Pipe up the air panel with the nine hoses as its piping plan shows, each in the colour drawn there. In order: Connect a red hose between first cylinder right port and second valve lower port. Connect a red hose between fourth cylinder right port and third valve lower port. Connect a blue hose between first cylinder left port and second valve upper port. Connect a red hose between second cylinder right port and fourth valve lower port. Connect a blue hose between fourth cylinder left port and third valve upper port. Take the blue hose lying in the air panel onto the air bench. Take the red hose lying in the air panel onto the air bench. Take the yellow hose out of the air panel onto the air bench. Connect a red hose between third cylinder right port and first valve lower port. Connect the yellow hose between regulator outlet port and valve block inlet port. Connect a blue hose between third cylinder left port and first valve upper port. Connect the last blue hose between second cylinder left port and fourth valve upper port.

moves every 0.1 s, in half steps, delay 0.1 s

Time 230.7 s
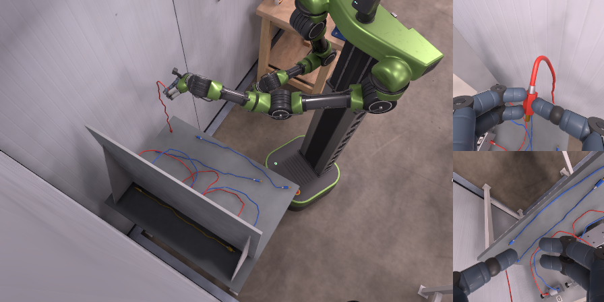C565 R514909503458581459538474411024t500479630i512520630m488520631e616864558 L423819471418557507524523594006t500512628i512489630m488489629e547809445

hold
hold
hold
hold
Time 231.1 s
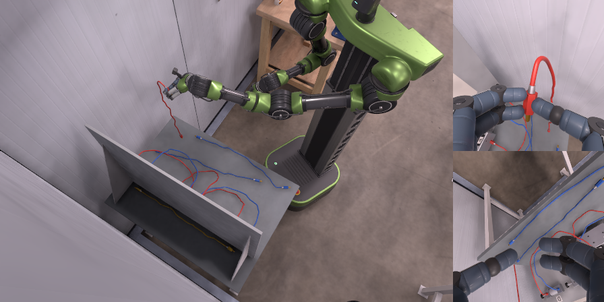C565 R514909503458581459538474411024t500479630i512520630m488520631e616864558 L423819471418557507524523594006t500512628i512489630m488489629e547809445

hold
hold
hold
hold
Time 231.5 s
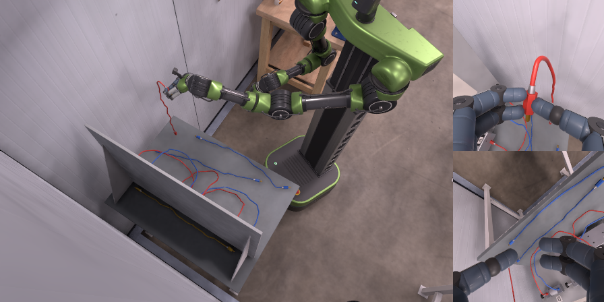C565 R514909503458581459538474411024t500479630i512520630m488520631e616864558 L423819471418557507524523594006t500512628i512489630m488489629e547809445

hold
hold
hold
L504498498
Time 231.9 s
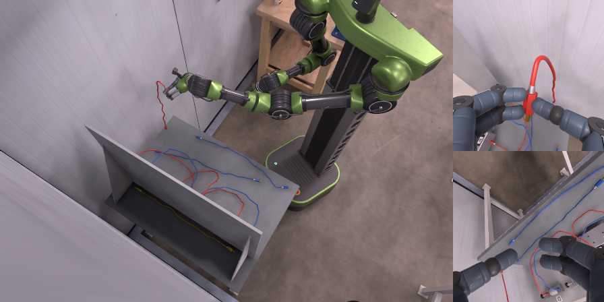C565 R514909503458581459538474411024t500479630i512520630m488520631e616864558 L423819471418557507524523594006t500512628i512489630m488489629e547809445

L508504496500498500500
L512512494499496502500
L516518492
L519522492498496503500
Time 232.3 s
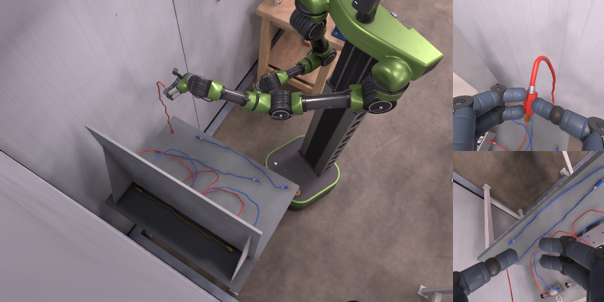C565 R514909503458581459538474411024t500479630i512520630m488520631e616864558 L423819471418557506524524594006t500512628i512489630m488489629e547810445

L524520488498496503500
L528522486496496502500
L533520483496496502500
L538522481496496502500
